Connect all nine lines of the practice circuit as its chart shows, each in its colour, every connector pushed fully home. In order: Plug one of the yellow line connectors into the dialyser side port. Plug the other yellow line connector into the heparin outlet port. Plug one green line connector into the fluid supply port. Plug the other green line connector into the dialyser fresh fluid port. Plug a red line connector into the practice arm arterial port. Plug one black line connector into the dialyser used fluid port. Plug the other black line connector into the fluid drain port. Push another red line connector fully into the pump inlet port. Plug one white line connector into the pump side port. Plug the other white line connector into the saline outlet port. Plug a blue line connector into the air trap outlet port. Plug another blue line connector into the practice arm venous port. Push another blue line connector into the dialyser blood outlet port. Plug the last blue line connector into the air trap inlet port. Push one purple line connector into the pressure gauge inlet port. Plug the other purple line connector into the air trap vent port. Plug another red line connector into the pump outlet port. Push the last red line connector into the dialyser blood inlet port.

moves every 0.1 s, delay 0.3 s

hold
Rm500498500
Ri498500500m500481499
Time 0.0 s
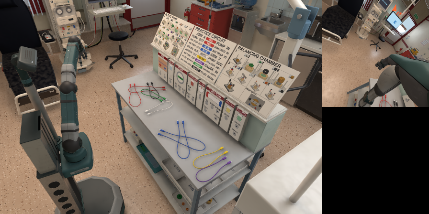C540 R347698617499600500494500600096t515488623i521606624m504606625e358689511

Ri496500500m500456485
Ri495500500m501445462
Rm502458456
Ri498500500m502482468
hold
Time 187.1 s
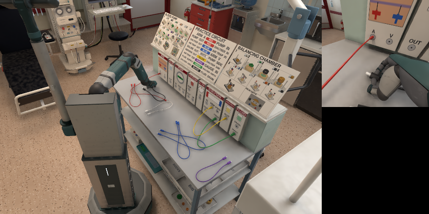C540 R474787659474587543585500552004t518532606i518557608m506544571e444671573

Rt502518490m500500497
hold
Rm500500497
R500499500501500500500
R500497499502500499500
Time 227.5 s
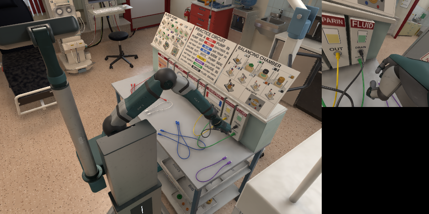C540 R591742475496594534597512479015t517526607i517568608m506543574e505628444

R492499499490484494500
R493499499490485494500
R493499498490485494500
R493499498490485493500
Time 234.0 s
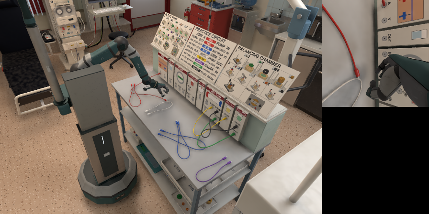C540 R510774606554578469550500586015t517526607i517568608m506543574e434651583

hold
hold
hold
R500506501
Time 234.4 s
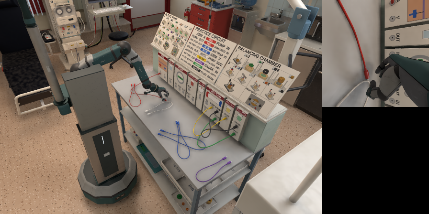C540 R510780606555577469550500587015t517526607i517568608m506543574e436656584

R499512502
R499513502
R500511502500500500500
R499509501
R499507500
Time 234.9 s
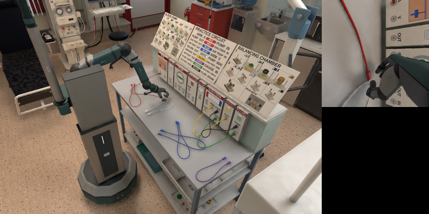C540 R510783607555578469550500587015t517526607i517568608m506543574e437659585

hold
hold
R499501500t501500500
hold
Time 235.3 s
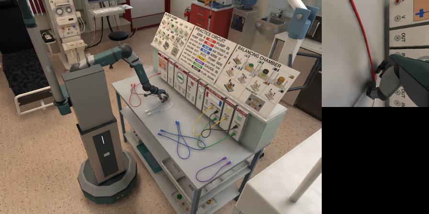C540 R510786607555578469550500587015t517526607i517568608m506543574e437662585

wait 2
Rt501505500i500495500
hold
Ri500495500
Ri501495500
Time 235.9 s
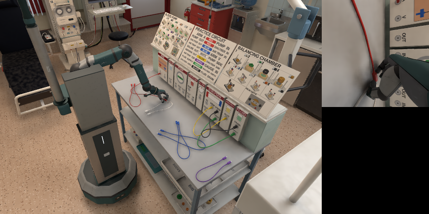C540 R510786607555578469550500587014t516527606i517567608m506543574e437662585

Ri501495500
Rt501498500i501495500
Rt501497500i501495500
Ri500495500
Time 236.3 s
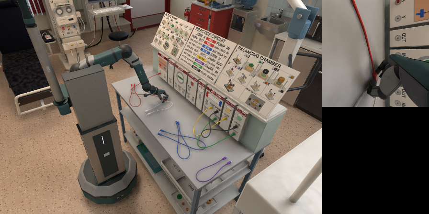C540 R510786607555578469550500587007t517530606i518562608m506543574e437662585

Ri500495500
Ri500495500
Rt501503499i501497498
Rt501512496i502491494m500500497
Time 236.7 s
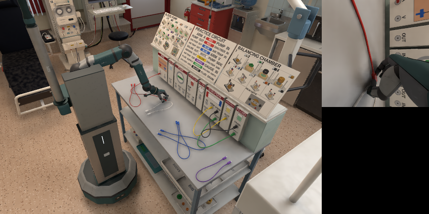C540 R510786607555578469550500587006t517529606i519556608m506543574e437662585

Rt502519491i503485489
Rt503520489i504482487m500500497
Rt503520488i504481487m500500497
Ri504480486m500500497
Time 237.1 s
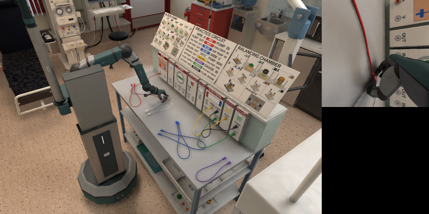C540 R510786607555578469550500587004t517531607i519555608m506544573e437662585

Rt503520487m500500497
Rt503520487i505479485m500500497
hold
Rt503520487m500500497
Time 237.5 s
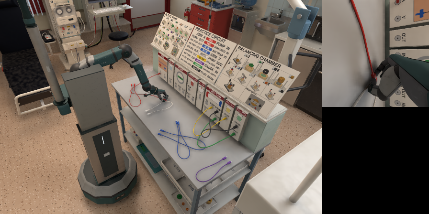C540 R510786607555578469550500587002t517532608i519555609m507544569e437662585

hold
Rm500500497
hold
hold
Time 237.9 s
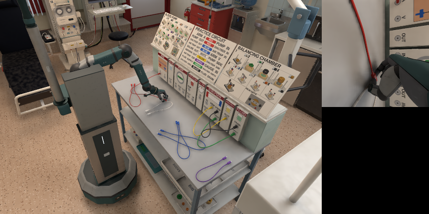C540 R510786607555578469550500587002t517533608i519555609m507544566e437662585

Rt503520487m500501499
hold
hold
hold
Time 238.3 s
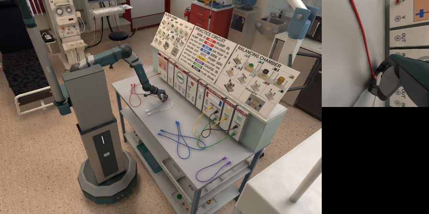C540 R510786607555578469550500587002t517533608i519555609m507544563e437662585

hold
R500495501501500499500
R499488503501499497500
R500481505498496496500t503519488i505480487
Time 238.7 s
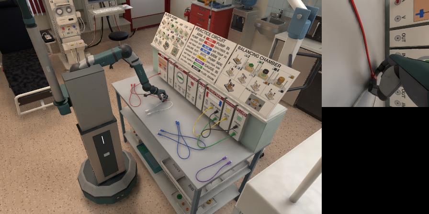C540 R510786607555578469550500587002t517533608i519555609m507545563e437662585

R501479507494493497500t502515491i503484490m500501499
R502483509490491499500t502511493i503487493
R504486511488489500500t502510494i503488493
R505489512487488501500
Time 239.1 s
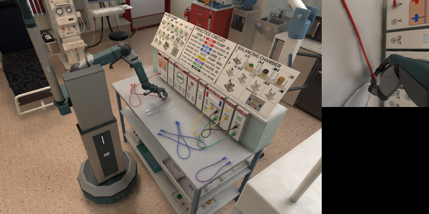C540 R510779609560574469545501589002t517533608i519554609m507545563e435657585

R504491512487488502500
R503492511487488502500
R503492511488488502500
R503493511488488502500
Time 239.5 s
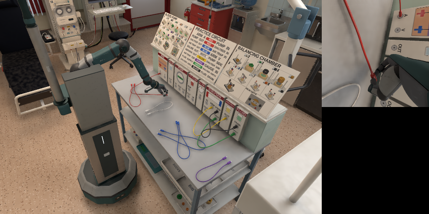C540 R512774614565568466527521594003t517532608i518554609m507546562e433653587

R503493511488487501500
R503493511488487501500
R503494512489487501500
R504496512489487501500
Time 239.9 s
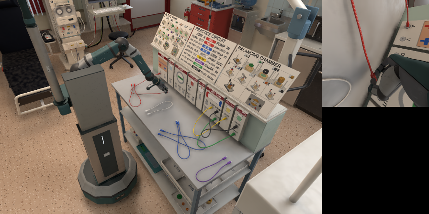C540 R513771618570563467509538592003t518532608i518554609m507546562e432651589

R505497512489487501500
R505498512489486500500
R505499513490486500500
R506501515490486500500t501510493m500500501
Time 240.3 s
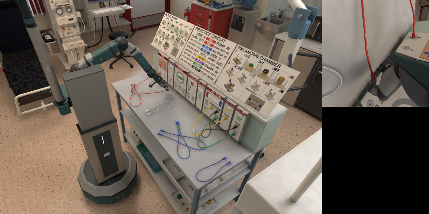C540 R515769623575559470493551586003t518532608i518554609m507546562e431652591

R508502516490486500500
R511504517491486500500t500511493i503487492
R516504517492488501500t500514491i503485490
R517505514495493502500t500511493i503487492
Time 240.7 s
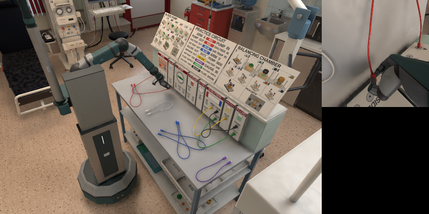C540 R518769629580555478476564573003t518532608i518555609m507546562e431656594

R515504511497497502500t501513492i503485490
R508502506t502515490i504483488
Rt501511493i503486491m500500499
Rt501510494i503487492
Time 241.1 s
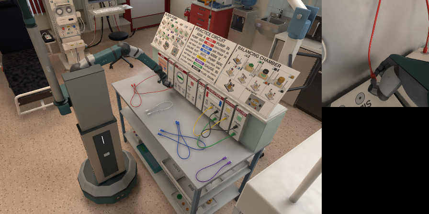C540 R525771636581555483466569564003t517532608i519555610m507546563e433665596

R500500500i503487492
hold
hold
hold
